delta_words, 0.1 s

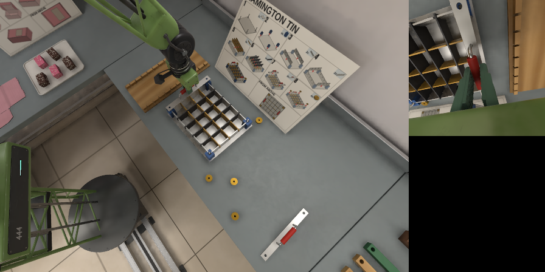R -109 613 386, 0 100 0, -64 0 76, 14. Base. Camera 1556, -7 95 31, 100 7 0

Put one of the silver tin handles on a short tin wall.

R down 3 close 7 B500500500
